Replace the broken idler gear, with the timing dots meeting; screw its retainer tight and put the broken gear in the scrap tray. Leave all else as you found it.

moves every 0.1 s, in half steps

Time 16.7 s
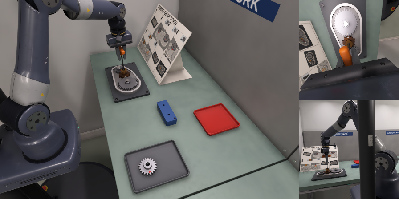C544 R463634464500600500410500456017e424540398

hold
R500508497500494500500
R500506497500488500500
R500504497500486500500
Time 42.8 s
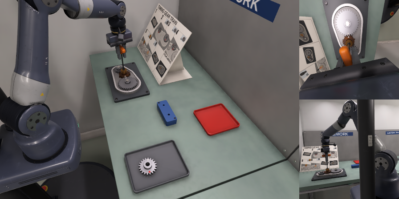C544 R464633464500600500411500455017e424539398

R500500497501558498500
R500498497500538500500
R500496497500524500500
R500498497500512500500
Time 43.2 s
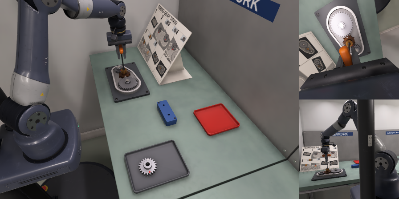C544 R464633464500600500402500480017e424539398

hold
hold
hold
R498502499
R498506499
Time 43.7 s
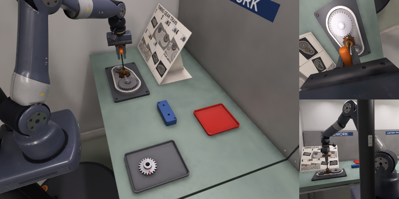C544 R464633464500600500402500480017e424539398

R500506497
R500504497
R500502497500494500500
R500500497500484500500
